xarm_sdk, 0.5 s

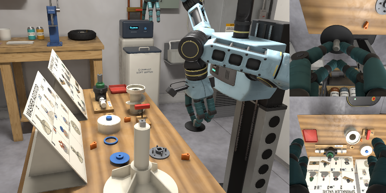R 327 -354 454, 0 0 -100, 0 100 0, 112, tips 19 -66 131, 19 66 131, -19 66 131, -19 -66 131. L 372 318 230, -21 0 -98, 0 -100 0, 6, tips 19 9 130, 19 -13 130, -19 -7 130, -19 4 130. Base. Camera 726 933 568, -26 -89 -37, -96 27 2
right.set_servo_cartesian([326.6, -353.7, 454.2, 180.0, -0.1, -180.0])
right.set_gripper_position(850)
right.move_thumb(18.6, -65.8, 131.2)
right.move_index(18.6, 65.7, 131.2)
right.move_middle(-18.6, 65.7, 131.2)
right.move_ring(-18.6, -65.7, 131.2)
left.set_servo_cartesian([372.0, 318.4, 230.0, -179.9, 11.9, 0.1])
left.set_gripper_position(45)
left.move_thumb(18.6, 8.7, 129.8)
left.move_index(18.6, -13.4, 130.5)
left.move_middle(-18.6, -6.6, 130.2)
left.move_ring(-18.6, 3.9, 130.1)
base.move(0.0, 0.0, 0.0)

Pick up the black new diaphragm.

right.set_servo_cartesian([326.7, -353.5, 454.5, 180.0, -0.1, -179.9])
left.set_servo_cartesian([372.3, 318.8, 230.3, -179.9, 11.9, 0.1])
left.set_gripper_position(0)
left.move_thumb(18.6, -3.5, 123.7)
left.move_index(18.6, 8.1, 119.8)
left.move_middle(-18.6, 13.4, 119.4)
left.move_ring(-18.6, -15.6, 118.2)
base.move(40.5, -135.0, -0.1)
